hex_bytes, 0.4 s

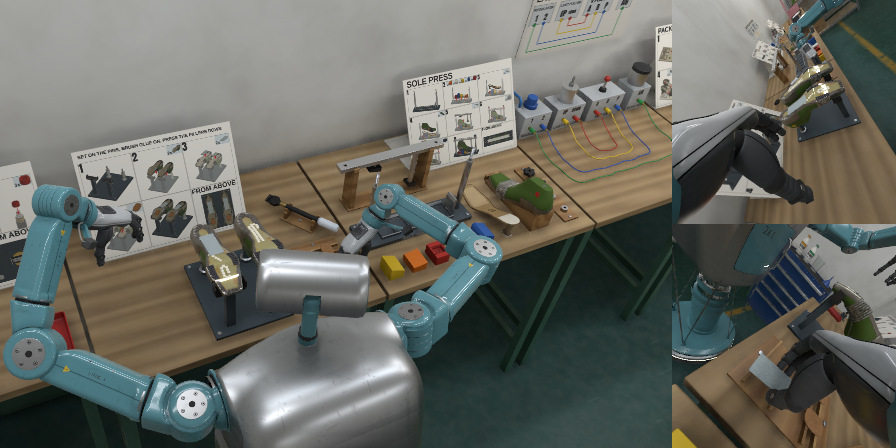R 173 1380 1237, 0 100 0, -82 0 -57, 32, tips 15 24 124, 21 71 125, 4 71 125. L -366 1140 1033, 0 100 0, -62 0 -78, 85, tips 15 3 125, 21 -97 125, 4 -97 125. Base. Camera 1433, 7 70 71, 100 -9 0

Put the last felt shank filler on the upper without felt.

7E4838684806828802D188008008008008008008008008008008008008008008001CA800800800800800800800800800800800800
